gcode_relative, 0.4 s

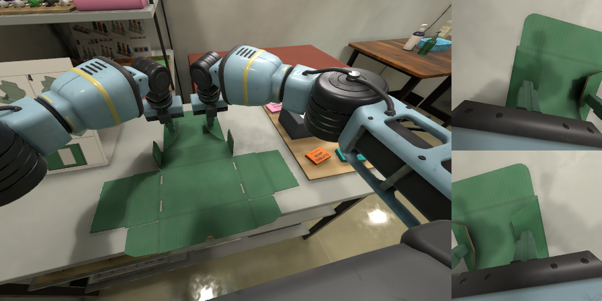R 697 -67 38, 21 0 -98, 1 -100 0, 0. L 696 73 38, 21 0 -98, 1 -100 0, 0. Base. Head -13 48. Camera 217 -17 421, 65 -15 -75, -22 -98 0

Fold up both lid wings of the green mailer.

T1 G91 G1 X0.3 Y3.5 Z-13.3
T2 G91 G1 X0.4 Y-3.3 Z-13.2 A0.0 B0.0 C0.0 S0.5
